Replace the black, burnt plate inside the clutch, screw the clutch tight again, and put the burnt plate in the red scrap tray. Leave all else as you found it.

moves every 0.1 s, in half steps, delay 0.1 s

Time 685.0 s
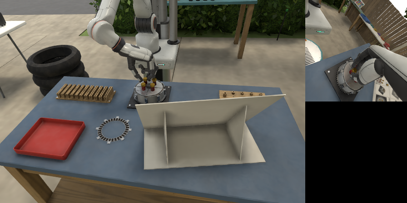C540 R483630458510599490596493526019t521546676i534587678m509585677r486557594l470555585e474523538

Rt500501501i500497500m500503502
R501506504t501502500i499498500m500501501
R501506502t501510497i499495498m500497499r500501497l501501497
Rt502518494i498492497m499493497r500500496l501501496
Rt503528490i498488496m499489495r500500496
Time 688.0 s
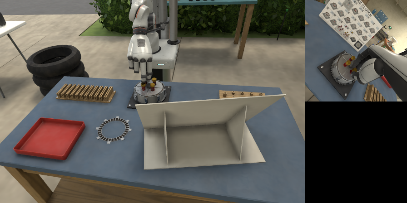C540 R484630459490599493508493401010t521551675i533582677m509583676r486560580l469560572e485516585

R498502501500506500500
R498502501500506500500
R499502502502508501500
R499502502502508501500
R499502504502506501500
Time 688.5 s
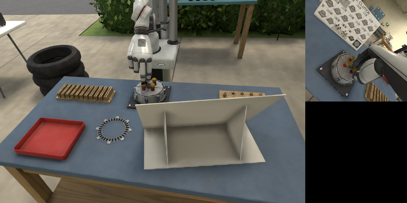C540 R484630459490599493502494400010t521551675i533582677m509583676r486560580l469560572e485516585

R497502503502506501500
R498502501500506500500
R499502502500506500500
R499502502500506500500
R499502502502506501500
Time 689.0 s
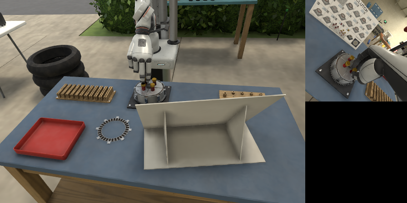C540 R484630459490599494496494400010t521551675i533582677m509583676r486560580l469560572e485516585

R499502504501506502500
R498502501499508502500t504525491i498487495m499487495r499501499
R498502501500508500500
R498502501500506500500
R499502502500506500500
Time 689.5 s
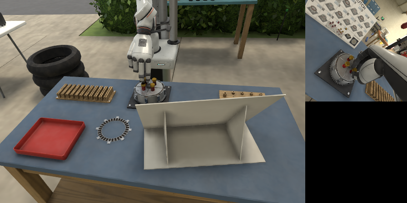C540 R484630459489599495490494401010t521551676i534581677m509583677r485561579l469560572e484516585

R499502504500506500500
R499502504502506501500
R499502502502506501500
R498502501500506500500
R498502501500508500500
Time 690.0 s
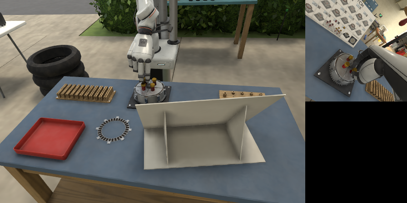C540 R484630459488599496485494401010t522552676i534582677m509583677r485561579l469560572e484516584

R499502502500508500500
R499502502500506500500
R499502502500506500500
R499502502500506500500
R499502502500514500500
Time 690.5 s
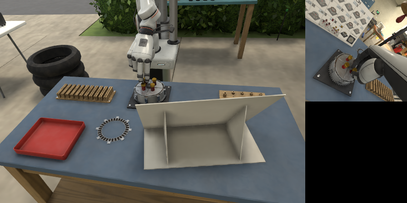C540 R484630459488599496478494403010t522552676i534582677m509583677r485561579l469560572e484516583

R499502502501536502500
R498502499501558502500
R499502498499574502500
R499502498499584502500
R499502498501590502500
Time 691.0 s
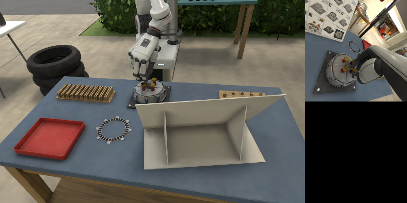C540 R485631459488599501436493423009t522551676i534582677m509582677r485561579l469560572e484515574

R497502497501590502500
R496502499501592502500
R496502499501592502500
R494502498501592502500
R494502500502592501500
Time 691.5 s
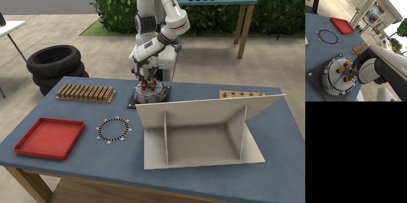C540 R485631458493599510400493497009t521551676i534581677m509582677r485561579l469560572e493519547

R493502502502594501500
R494502505502594501500
R494502505502596501500
R496500507500594500500t509526490i497491496m499486493
R496500507500574500500t512525490
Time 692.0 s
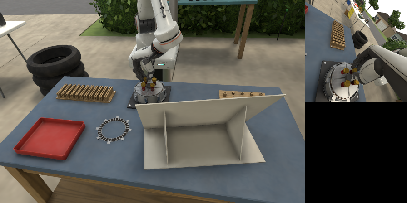C540 R484631457502599512433493574008t514552675i534578676m509583677r485561579l469560572e494529525

R498500506502536499500t515525491
Rt518526491i497493498
hold
R499498502500500500500t520526491
hold
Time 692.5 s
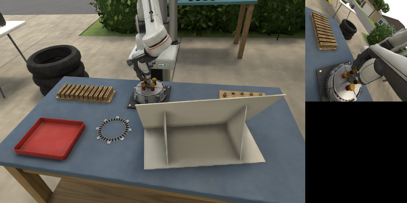C540 R484631457505599512452492588007t511552675i533577676m509583677r485561579l469560572e491533519

Rt522527490m499485492
hold
hold
R502498507500532500500
R503496509500560500500
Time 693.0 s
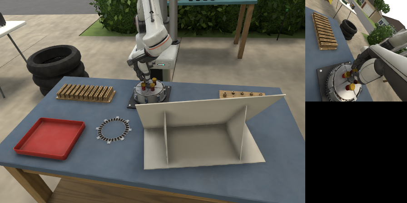C540 R484631457505599511453492588009t519551675i533577676m509584677r485561579l469560572e491533519

R503496511500572500500t512528490i498491497m499481492
R505496510499574498500t498520493m499480491
R507496504499572498500t492520492m499487495
R505496504501568498500t492522491i498492497m499486494
R508498502501544498500i498492497
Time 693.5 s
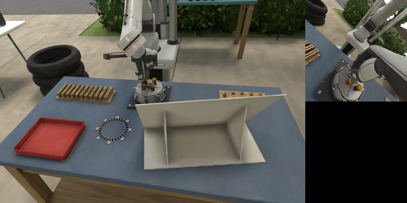C540 R482631458510599505522493597001t531557674i532574676m508584678r485561579l469560572e481534518

Rt495523491m499483493
hold
hold
R501498502500500500500t496524490i498492497m500482492
hold
Rt495523490
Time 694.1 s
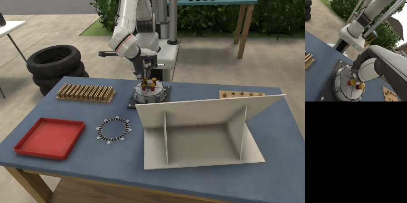C540 R482631458511599505528492596000t531558675i532574676m508584678r485561579l469560572e480534518

hold
R499498502
hold
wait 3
R499498502
hold
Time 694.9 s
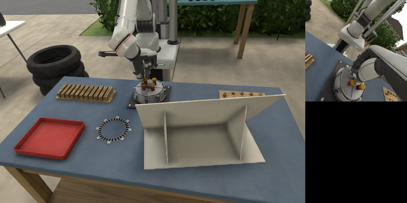C540 R482631459511599505528492596000t531559674i532575676m509583678r485561579l469560572e480534518

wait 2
Rt494521491m499485493r500500501l501499501
Rt493510496i500499499m499491496r500499505l501498504
Rt491494501i501508501m500501499r500498505l502496506
Rt491487502i502513502m500505500r500497510l501497510
Rt490485503m501505500r500499505
Rt491487502r500500503
